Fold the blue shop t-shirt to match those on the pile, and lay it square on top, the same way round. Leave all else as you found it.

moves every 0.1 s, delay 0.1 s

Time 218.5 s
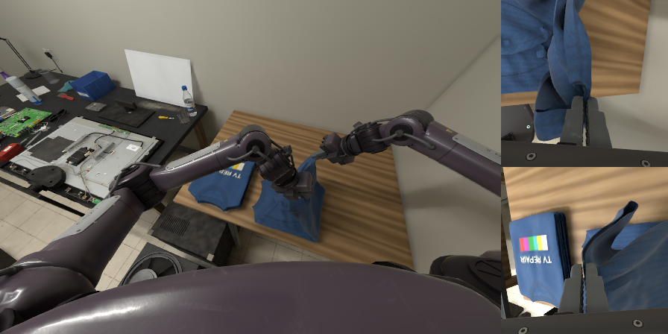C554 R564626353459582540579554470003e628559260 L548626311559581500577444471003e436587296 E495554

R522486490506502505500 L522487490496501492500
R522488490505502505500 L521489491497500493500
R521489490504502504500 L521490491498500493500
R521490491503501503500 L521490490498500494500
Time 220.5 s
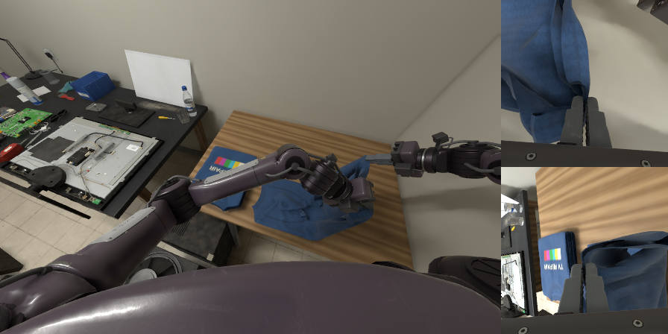C554 R601613340450567555566571475003e627532231 L585613297582556492554418480003e456593291 E495554

hold
hold
R498499498 L498499498
hold
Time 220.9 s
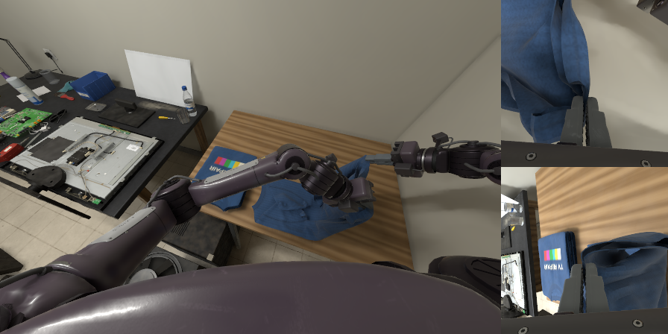C554 R601613340450567555566571475003e627532231 L585613297582556492554418480003e456593291 E495554

hold
hold
hold
hold
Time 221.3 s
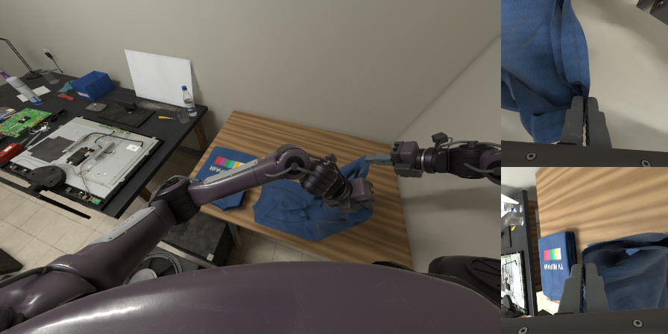C554 R601613340450567555566571475003e628532231 L585613297582556492554418480003e456594291 E495554

hold
hold
hold
hold
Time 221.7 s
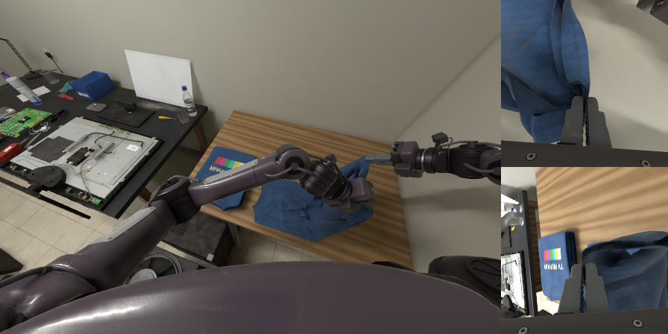C554 R601613340450567555566571475003e627532231 L585613297582556492554418480003e456594291 E495554

hold
hold
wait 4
R500502498 L501503498
R503506497 L503506497
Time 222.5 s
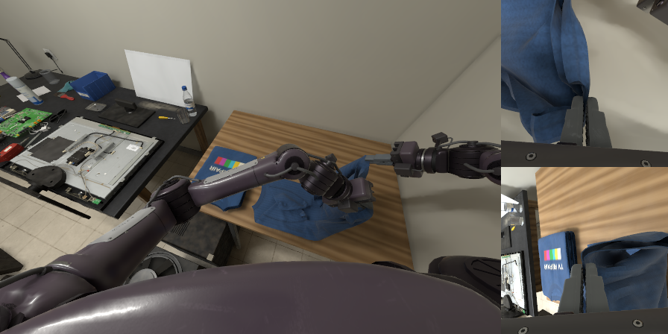C554 R601613340450567555566571475003e628532231 L585613297582556492554418480003e456594291 E495554

R505510497 L505509496
R506511497 L505511496
R506511496 L506512496
R506511496 L505511496
